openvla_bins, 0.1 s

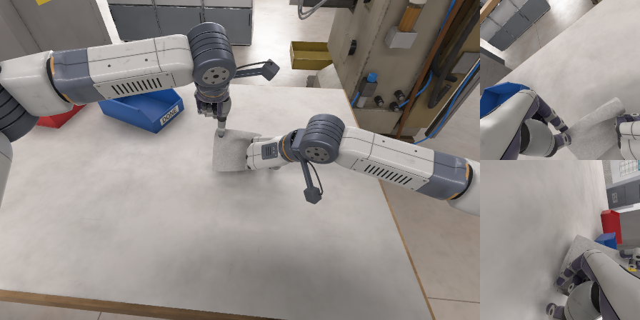R 59 16 627, 6 19 98, -100 4 5, 17, tips 15 24 125, 15 69 126, 6 44 74, -10 40 66, -21 39 59. L -47 -75 572, -3 78 62, 10 62 -78, 0, tips 16 -38 126, 18 -53 126, 6 -45 63, -10 -43 56, -22 -42 51. Base. Camera 489, 0 -68 -73

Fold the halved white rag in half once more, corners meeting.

128 128 128 128 128 128 45 128 128 128 128 128 128 128 128 128 128 128 128 128 128 128 128 128 128 128 128 128 0 128 129 129 128 126 129 128 128 129 128 128 129 128 128 128 128 128 128
